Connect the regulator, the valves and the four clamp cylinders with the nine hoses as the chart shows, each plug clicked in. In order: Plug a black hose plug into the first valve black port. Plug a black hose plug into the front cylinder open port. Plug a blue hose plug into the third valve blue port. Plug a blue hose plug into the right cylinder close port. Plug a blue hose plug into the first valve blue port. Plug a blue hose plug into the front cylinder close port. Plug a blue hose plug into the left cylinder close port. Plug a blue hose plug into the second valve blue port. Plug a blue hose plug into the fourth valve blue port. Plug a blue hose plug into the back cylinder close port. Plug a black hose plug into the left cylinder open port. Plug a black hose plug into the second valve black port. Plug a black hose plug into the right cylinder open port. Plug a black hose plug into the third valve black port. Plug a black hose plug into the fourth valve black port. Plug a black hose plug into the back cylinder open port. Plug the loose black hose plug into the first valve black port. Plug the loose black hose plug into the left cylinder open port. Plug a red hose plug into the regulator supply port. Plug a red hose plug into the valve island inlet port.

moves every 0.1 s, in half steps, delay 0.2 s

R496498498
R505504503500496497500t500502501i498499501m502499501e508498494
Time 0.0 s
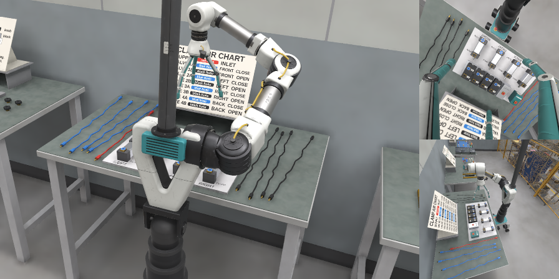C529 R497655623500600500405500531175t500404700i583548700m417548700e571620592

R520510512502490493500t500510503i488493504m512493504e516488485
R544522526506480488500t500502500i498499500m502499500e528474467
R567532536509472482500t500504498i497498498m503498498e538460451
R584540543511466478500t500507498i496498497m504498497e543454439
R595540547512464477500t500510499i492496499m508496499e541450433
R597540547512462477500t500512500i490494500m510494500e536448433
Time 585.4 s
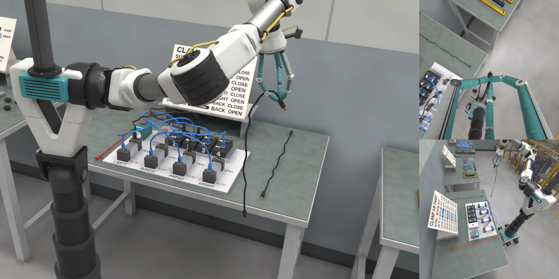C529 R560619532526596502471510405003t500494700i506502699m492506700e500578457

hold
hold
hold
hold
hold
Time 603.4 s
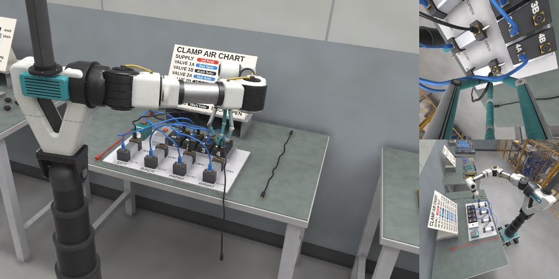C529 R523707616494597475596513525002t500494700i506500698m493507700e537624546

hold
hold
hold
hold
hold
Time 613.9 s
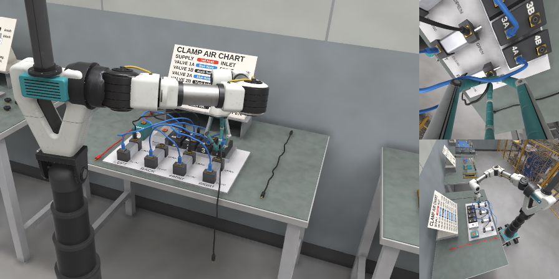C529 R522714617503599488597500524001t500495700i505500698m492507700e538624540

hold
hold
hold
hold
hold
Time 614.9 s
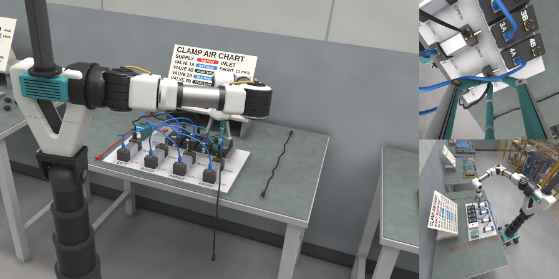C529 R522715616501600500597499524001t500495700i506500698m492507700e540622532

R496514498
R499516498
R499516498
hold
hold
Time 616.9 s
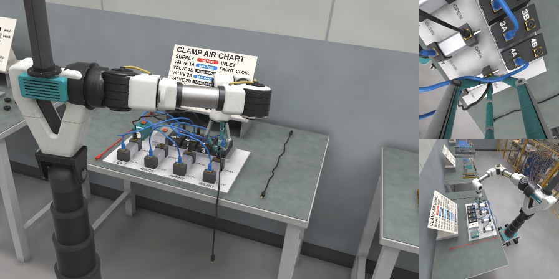C529 R521716616501600501597499524002t500495699i506500698m491507699e539623532

R499518498
hold
hold
hold
hold
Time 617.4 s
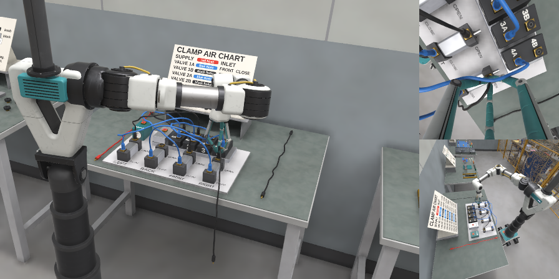C529 R521717616501600501597499524002t500495699i506500698m491507699e539623532

hold
hold
R499514498
R500508497
R499504498
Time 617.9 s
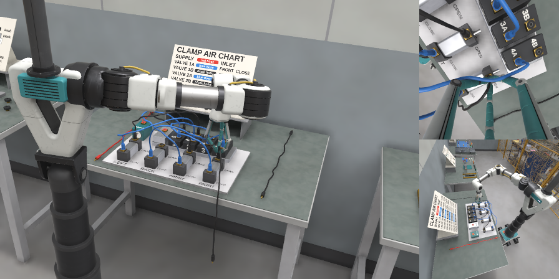C529 R521717616501600501597499524002t500495699i506500698m491507699e539623532

R499498498
R497494500
R497490500
R496490498
hold
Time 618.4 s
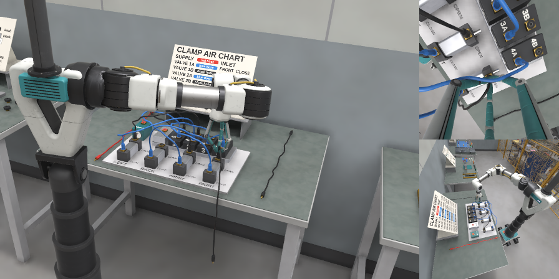C529 R521716616500600500597500524002t500495699i506500698m491507700e539623532

hold
hold
R497496500t500506497i494500498m510493496
Rt500502498i497501499m506495497
R499494498t500493500i505506501m498500500
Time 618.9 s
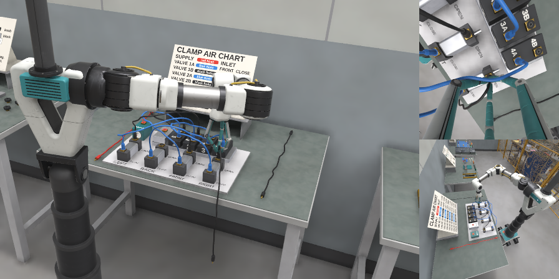C529 R521716616500600500597500524002t500495700i506500698m492506700e540622531

R497490497t500485500i512510501m491504500
R497482497t500478501i518515501m484508500
R495474497t500477500m485508500
R496466498t500483499i508505500m492504500
R496460498t500490499
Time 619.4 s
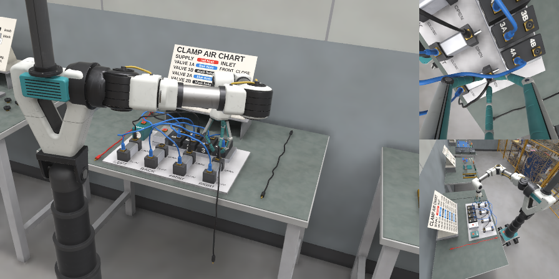C529 R522715616500600500597500524028t500479700i518510699m483510700e540622531

R499450496500502500500t500497500i500499500
R499440493500506500500i496497499m505497499
R506434485500514500500t500514497i482489494m519489494
R512434480500524500500t500526494i470482489m531482488
R520440474500534500500t500529492i469482487m531482486
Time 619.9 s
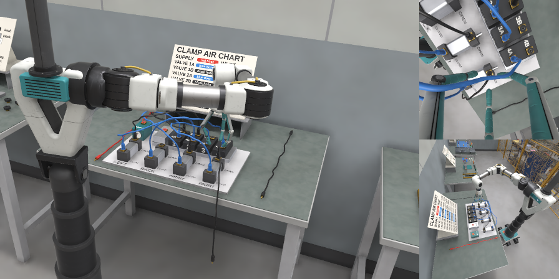C529 R522705616500600500597500522046t500463699i522513699m478512699e540621529

R523448468498542501500t500495504i517510506m482511506
R525448467499546498500
R522450467499544498500
R515462475499532498500i507504501
Rt500499500m498501500
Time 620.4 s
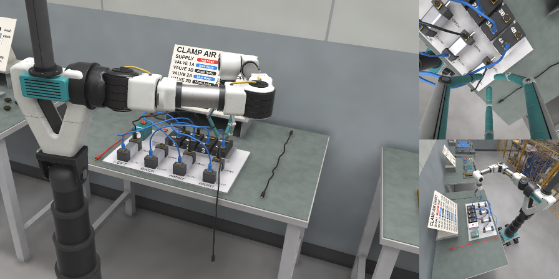C529 R526695611500600500600500500030t500475699i518510698m482510698e540618523

hold
hold
R497498500500500500500
hold
hold
R506484488500514500500
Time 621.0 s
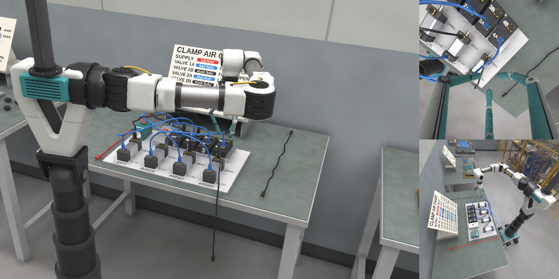C529 R528690608501600500599499486044t500472700i525514699m476514699e540617520

R514468476500530500500
R524456466500542500500
R524456460500546500500
R523466458500548500500
R518476455500548500500
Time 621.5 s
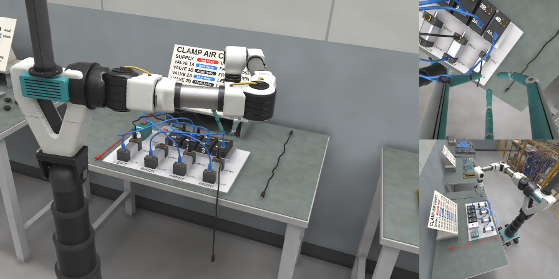C529 R531686604500600500596500471044t500472700i525514699m476514699e540616517

R514488450500548500500
R511494447500548500500
R511502447500548500500
R514504450500548500500t500501500
R514506450500546500500i499500500m501499500e488498450
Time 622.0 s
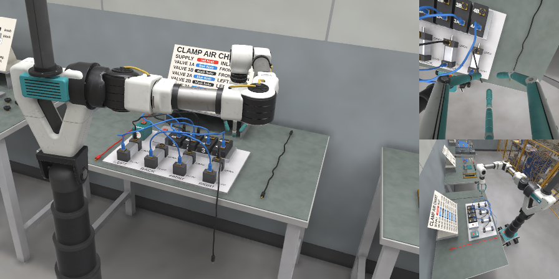C529 R534683596500600500582500443044t500472700i525514699m476514699e538614507

R514506450500546500500
R513504449500546500500
R513504449500548500500
R511504447500548500500
R511506447500548500500t500501500m501500500
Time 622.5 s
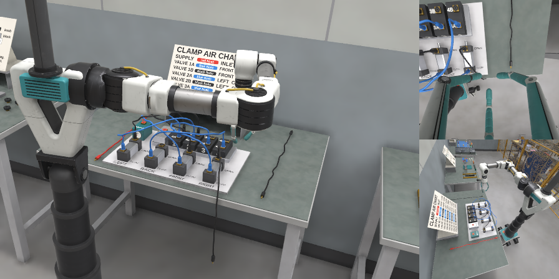C529 R538684585500600500556500417042t500473700i524514699m476513699e536613497

R511506447500546500500e481496451
R513506446500546500500e479498452
R513506449500546500500e479498455
R510508448500548500500e479496458
R507512451499548498500e479496458
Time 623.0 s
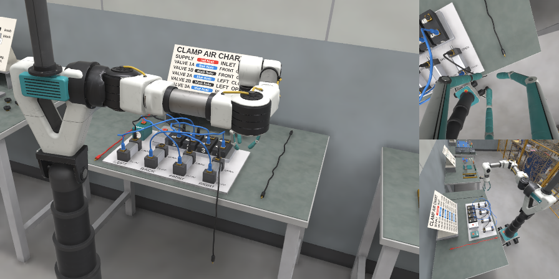C529 R541686576500600500528500404041t500474700i524514699m477513699e532612487

R501516453500548500500i499499500
R492526455500546500500
R486530457500546500500
R481536461500546500500
R481540464500548500500
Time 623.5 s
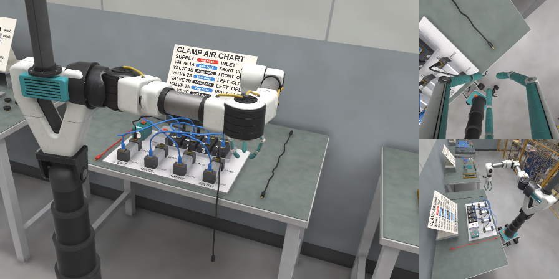C529 R542690565500600500491500400040t500474700i523513699m477513699e527611478

R480542462498548501500e482500471
R480542462500548500500t500501500i499500500m501499500e480502469
R478540464500548500500e481504474
R478540464500546500500
R477540465500546500500
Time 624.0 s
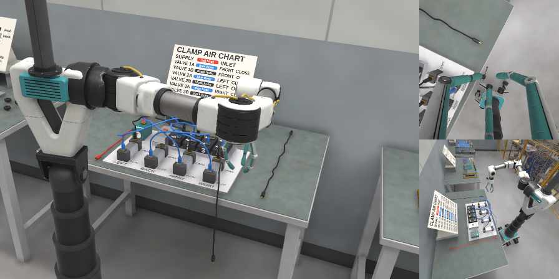C529 R539699557500600500459500409039t500474700i522513699m478513699e523610471

R475542463500546500500
R477540462500548500500
R478540464500548500500e482502478
R481538464500548500500e482506478
R481538464500546500500e482506478
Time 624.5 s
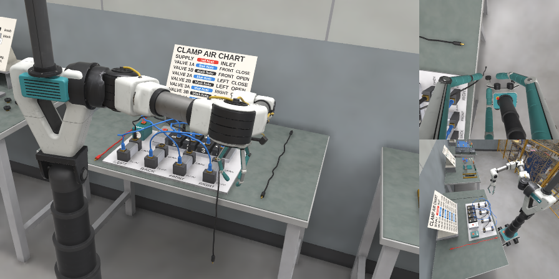C529 R535707550500600500433500425038t500475700i522513699m478513699e519609466

R479540468500546500500e485506481
R478544469500546500500t500501500
R477554475500542500500i499499500
R478566479502538499500
R472588491503530500500e513522513
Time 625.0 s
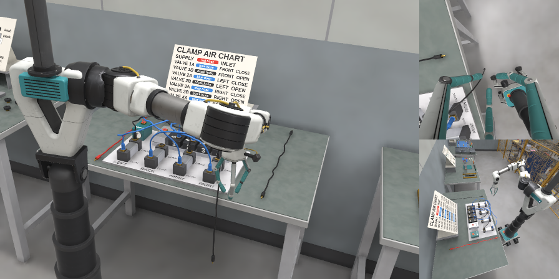C529 R531716542500600500411500455037t500475700i522513699m478513699e516609461

R468606502504526499500e525532528
R464616513506520498500e536540541
R465618518505518496500e543542553
R468620518506516498500
R471622518506516498500e561522595
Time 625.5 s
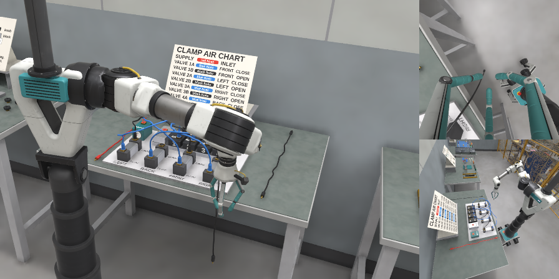C529 R525736542500600502403501474036t500476700i521512699m478513699e518614465

R474622516506516498500e573508629
R474622516506514495500e580504662
R470622517506514498500e573516683
R468620518506514498500e557534691
R472612520506512498500e537552679
